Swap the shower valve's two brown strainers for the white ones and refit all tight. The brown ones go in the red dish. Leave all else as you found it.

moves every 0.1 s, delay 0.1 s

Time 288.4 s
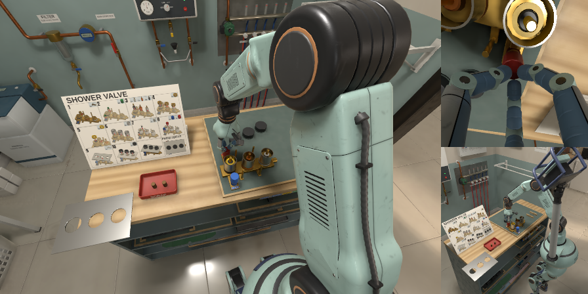C552 R508645361500600499400500493009t500487646i511506647m489506646e533528299 E483552

R500500500500445501500
R500500500500444501500
R500500500500444500500
R500500500500445500500
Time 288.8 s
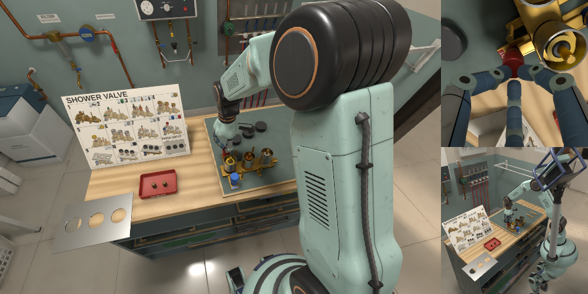C552 R507645361500600499439499421009t500487646i511506647m489506646e533528299 E483552

R500500500500443500500
R500504500500457500500
R500512499500479500500
R500513499500507500500
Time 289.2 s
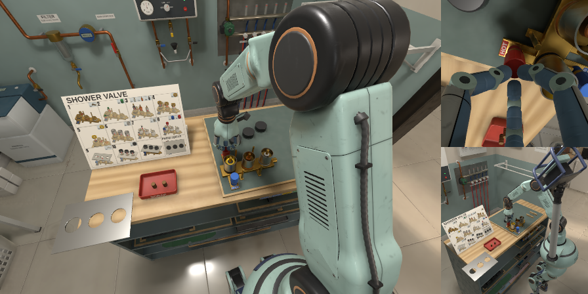C552 R507646361501600500514500401009t500487646i511506647m489506646e532529300 E483552

R500508500500534500500
R500508500500551500500m500500501
R500508499500556500500t500501500i497499499m502499499
R500508499499557500500t500504498i493496497m506497497
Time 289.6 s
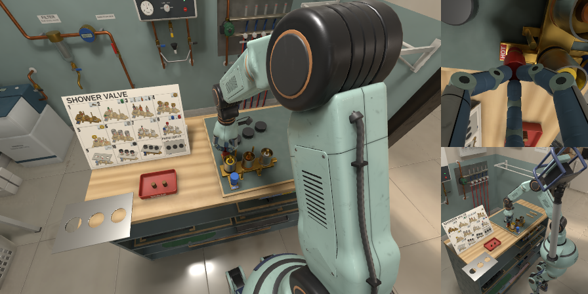C552 R507647362500600500473500404008t500488646i510505646m489506646e532529300 E483552

R500508499499557500500t500508496i489495494m510495494
R500507499499557500500i491495495
R500506498499557500500m507496496
R500505498499557499500t500505499i492496496m508496496
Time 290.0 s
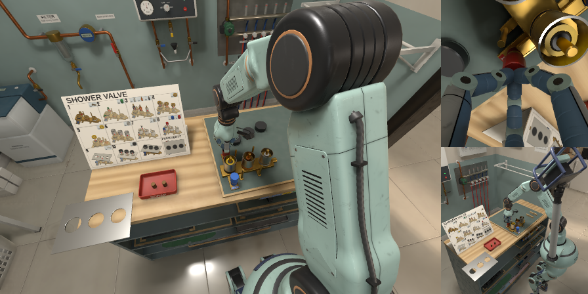C552 R507648362500600500410500456000t500492643i506503643m493504643e532529300 E483552

R500505498499557499500t500505498i492496495
R500505498500556500500
R500505498500557500500t500503498i493497496m506496496
R500505499499557500500t500502499i494497497m505497497
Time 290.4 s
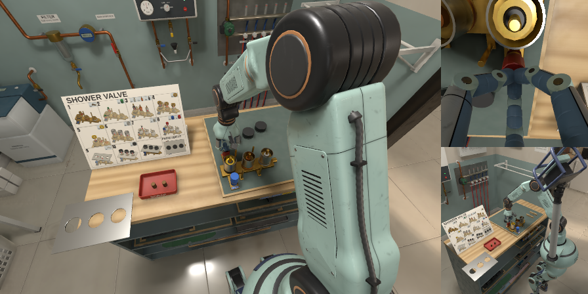C552 R507648362500600500407500536000t500493643i506503643m494504643e532529300 E483552

R500505499499557500500t500502500i495497498m504497498
R500505499500557500500i494497497m505497497
R500505499500558500500t500503499m506496497
R500506499500558500500m505497497
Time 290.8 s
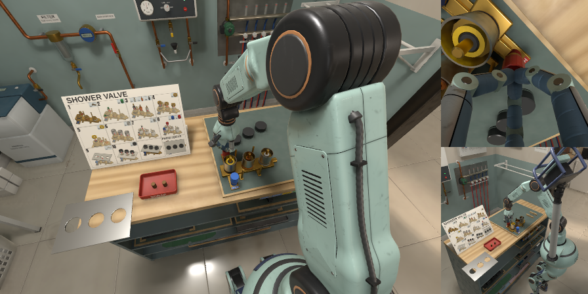C552 R507648362500600500474500597000t500493643i506503644m494504644e532530300 E483552

R500506499499556499500t500501500i496497498m504497498
R500505499499557499500i496498498
R500505499500557500500m503497499
R499506499500557500500t500500501i497498499m503498499
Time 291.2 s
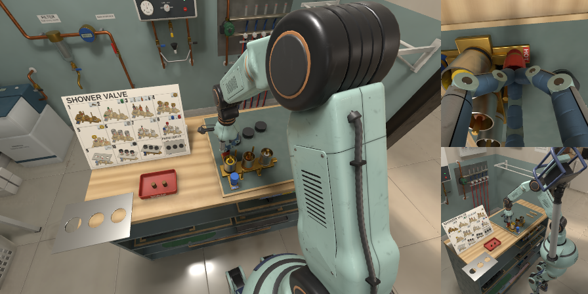C552 R508648362500600499545500589000t500493643i506503644m494504644e532530301 E483552

R499506499500557499500
R499506499500558499500i497498499m502498499
R500506499500557500500t500499501i498499500m501498500
R500506499500557500500t500498501i499499500m500499500
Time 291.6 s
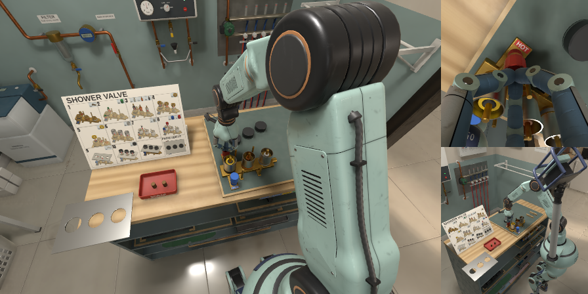C552 R507648362500600500596500527000t500493644i506504644m494505644e532530301 E483552

R500506499499557499500t500497502i500500501m499499501
R499506499499558499500t500497502i501501501m498500501
R499506499500557499500t500497502
R500506499500544500500i501501501m498500501
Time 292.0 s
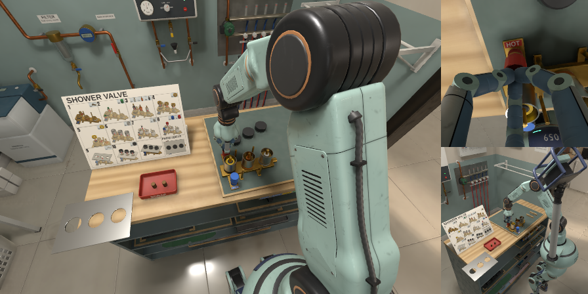C552 R507648362500600500579500439000t500493644i507503644m493505644e532530301 E483552

R500506499499523500500t500496502
Rt500497502
hold
Rt500498501i499501500m499500500
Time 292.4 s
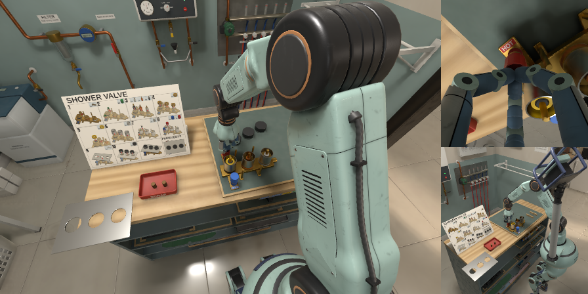C552 R507648362500600500558500418000t500492644i507503644m493505644e532530301 E483552

R500502499m500499500
R500495499
R500491499500489500500t500500501i498499499m502498499
R500493500500467500500t500497502i504502502m497502502
R500498500500450500500
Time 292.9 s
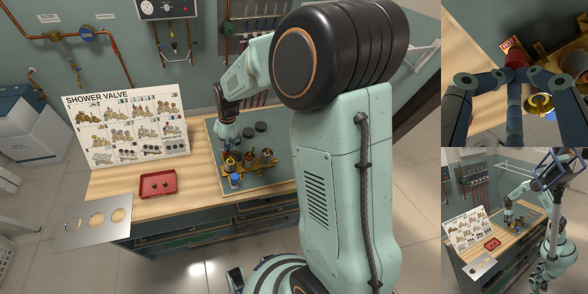C552 R508645361500600500568500426001t500491645i507504644m493504644e533529299 E483552

R500500500500445500500
R500500500500445501500
R500500500499444501500
R500501500499444500500
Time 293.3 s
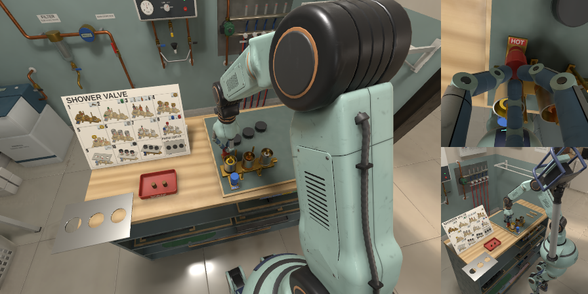C552 R507645361500600500600500499008t500488647i511506646m490506646e533528299 E483552

R500501500500444500500
R500500500500443501500
R500500500500444501500
R500500500500444500500
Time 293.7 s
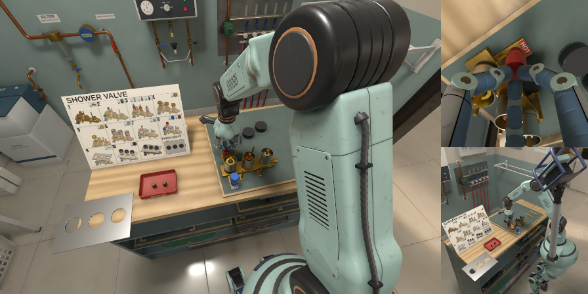C552 R507645361500600500567500574008t500488647i511506646m490506646e533528299 E483552

R500500500499445500500
R500500500499445500500
R500501500500444501500
R500500500500444501500
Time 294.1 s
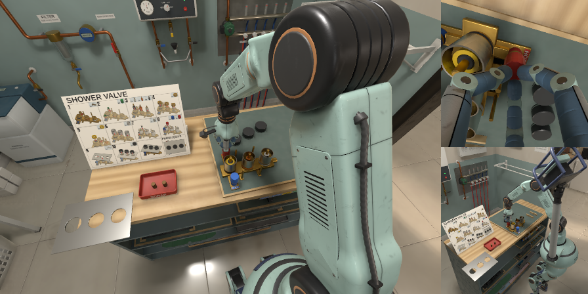C552 R507645361500600499492501600008t500488647i511506646m490506646e532529299 E483552

R500500500500444500500
R500500500500445500500
R500500500499445500500
R500500500499444500500
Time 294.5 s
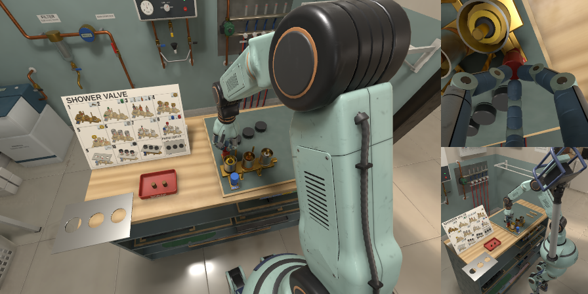C552 R507645361500600500420500560008t500488647i511506646m490506646e533528299 E483552

R500501500500445501500
R500500500500443501500
R500500500500444500500
R500500500500445500500
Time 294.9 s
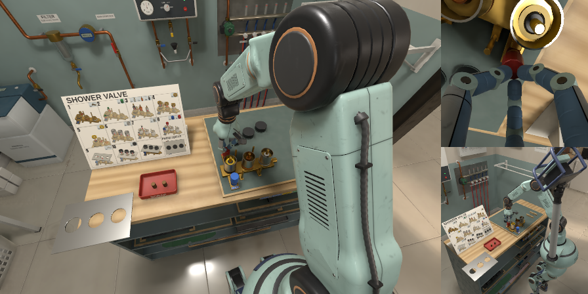C552 R507645361500600499402500481008t500488647i511506646m490506646e533529299 E483552

R500500500500445500500
R500500500500444501500
R500500500500443501500
R500500500500445500500
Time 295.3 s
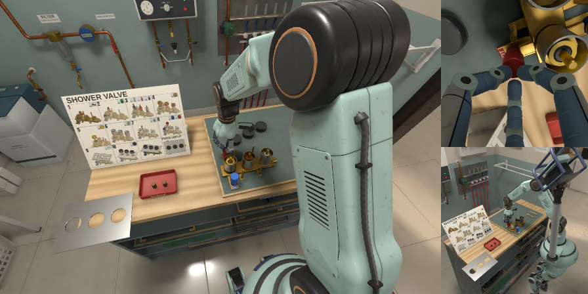C552 R507645361500600500448500415008t500488647i511506646m490506646e533528299 E483552

R500500500500445500500
R500504499500457500500
R500512500500479500500
R500513500500507500500
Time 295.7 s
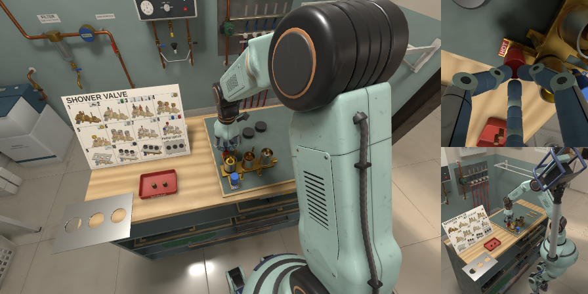C552 R507646361500600500514500401008t500488647i511506646m490506646e532529299 E483552

R501508499500534500500
R501508499500551500500t500498501
R501508499499556499500m499500501
R501508499499556499500t500498501
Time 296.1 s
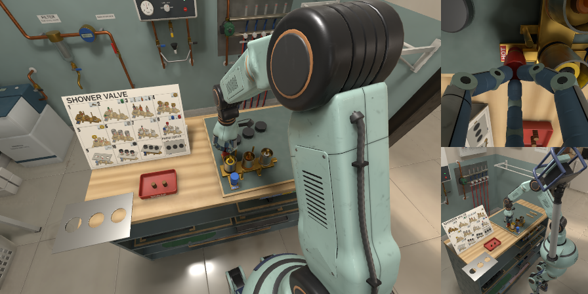C552 R507647362500600501462501407008t500489646i511506646m490506646e532529300 E483552

R501508499499556500500i500501501
R501508498499557500500
R500508498499558500500t500498502i500501502m498500502
R500508498499558499500t500497502
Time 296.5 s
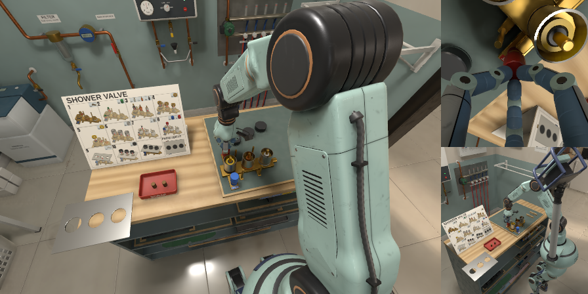C552 R507647362500600501403500474007t500488646i510505646m490505646e532529300 E483552

R500508498499558499500i501502502m498501502
R500508498499557500500
R500508497499556500500
R500508497499557500500i502503502
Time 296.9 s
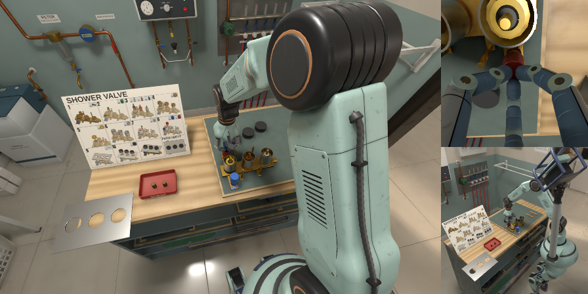C552 R507647362500600501411500546007t500488646i509505646m489505646e532529300 E483552

R499508497499557500500i503503502m499502502
R499508498499556500500i503504502
R499508498499557500500t500497502i504504502
R499508498499557500500
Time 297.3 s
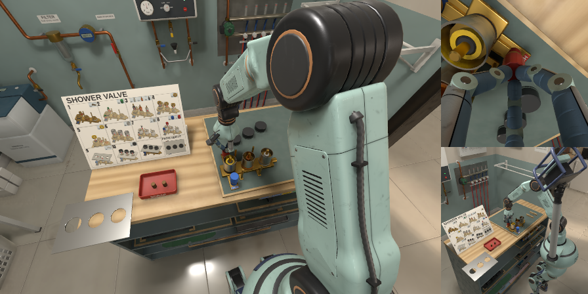C552 R507647362500600501474500597007t500488646i509505646m489507647e532529300 E483552

R499509498499556500500m499501501
R499509498499557500500i504504501m499500501
R498509499499557500500t500495502i505504502
R498508499500558500500
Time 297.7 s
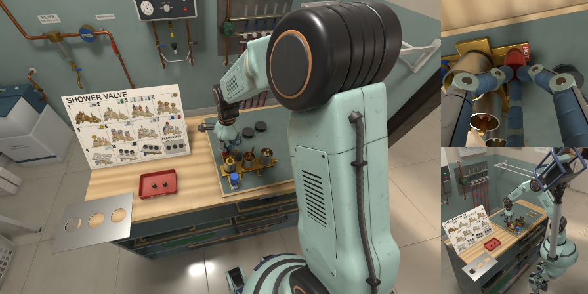C552 R508647362501600500553500585008t500489646i510506646m490508647e532529301 E483552

R499508499500558500500t500494502m498498501
R499508499500557500500
R498508499500556500500t500493502
R498508499500558500500m498497501
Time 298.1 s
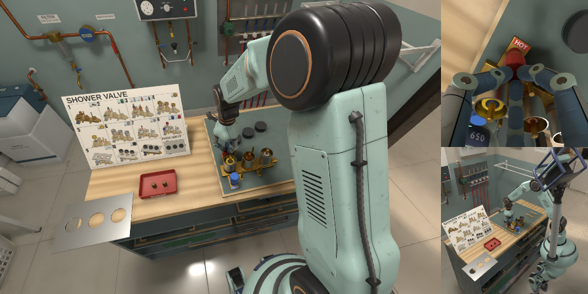C552 R508647362501600500598500517008t500489646i511506646m490508646e532530301 E483552

R499508500500558500500
R499508500500557500500m497496501
R499508500500557500500m497496502
R499508500500544500500m496496502
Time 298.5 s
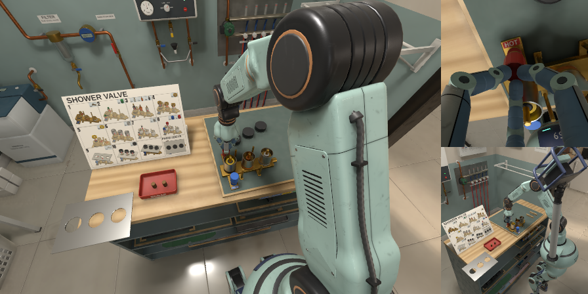C552 R508648362500600500579500438009t500487646i511506646m490508646e532529301 E483552

R499508500499522499500
hold
Rt500496503m495496502
R499508500500501500500
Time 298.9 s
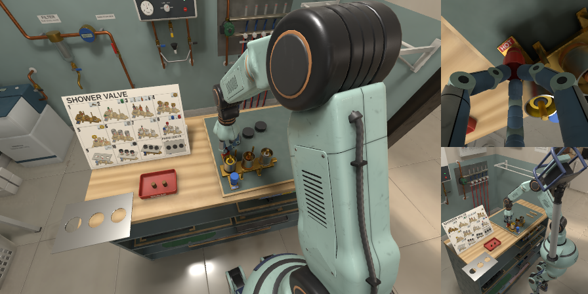C552 R508647362500600499558499418009t500486646i511506646m491507647e532530301 E483552

hold
Rt500496502m494497501
R499504500
R499497500i503503502
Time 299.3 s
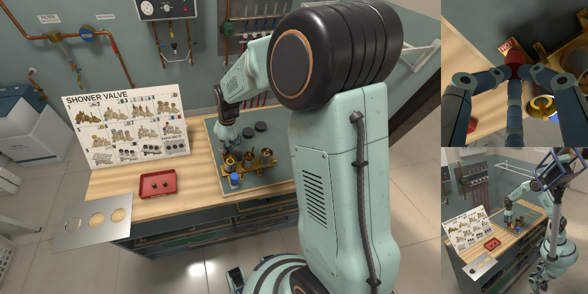C552 R507647362500600500557500418009t500487647i511507647m489505647e532529300 E483552

R499493500499488500500
R500494500500466500500t500499500i499500500m501502500
R500498500500450500500t500503498i498498498m503503499
R500500500500446501500t500504498i497497498m504503499
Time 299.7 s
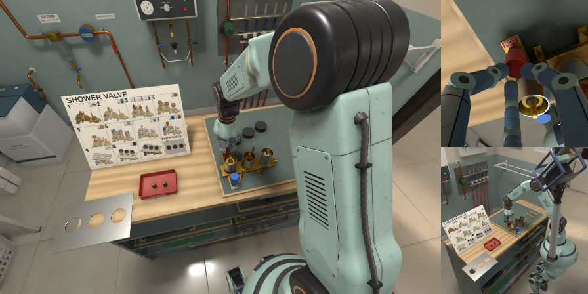C552 R508645361500600500581499441015t500484648i513509648m486504648e532529299 E483552

R500500500499444501500
R500500500500444500500
R500501500500445500500
R500501500500445501500
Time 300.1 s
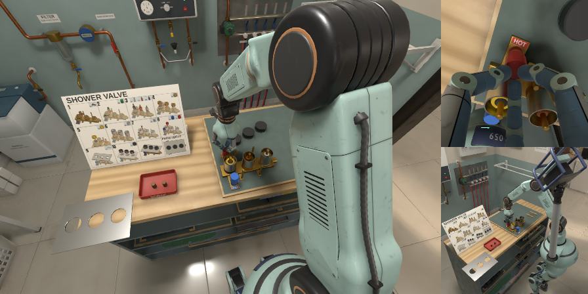C552 R507645361500600500598500520010t500487647i511507647m489507647e532529299 E483552

R500500500499445501500
R500500500499444500500
R500500500500445500500
R500500500500446501500
